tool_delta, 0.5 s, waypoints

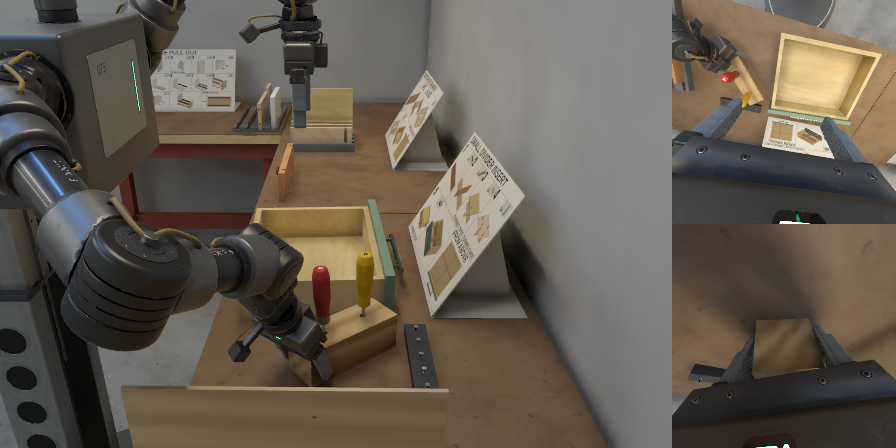R -51 620 774, 26 92 31, -78 0 63, 76. L -59 238 974, 0 100 0, 2 0 100, 110. Base. Camera 1469, 0 42 91, 100 0 0

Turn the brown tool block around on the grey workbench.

R508457497482499460490 L500499500500500500500 B500500500
